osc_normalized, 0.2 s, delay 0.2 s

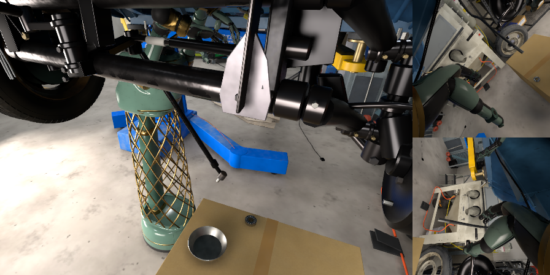R 436 -268 1336, 62 -7 -78, 49 81 31, 60, tips 13 3 105, 18 76 106, 3 76 105. L 378 -37 1348, 0 0 -100, -100 0 0, 81, tips 13 10 103, 18 -89 104, 3 -89 105. Camera 711 -986 1462, -35 80 -48, 92 40 1

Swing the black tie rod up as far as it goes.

[0.081, 0.083, -0.044, -0.076, -0.190, 0.093, -0.49, 0.000, 0.000, 0.000, 0.000, 0.000, 0.000, 0.000, 0.000, 0.000, 0.000, 0.000, 0.000, 0.000, 0.000, 0.000, -1.00, 0.000, 0.000, 0.000, 0.000, 0.000, 0.000, 0.000, 0.000, 0.000]
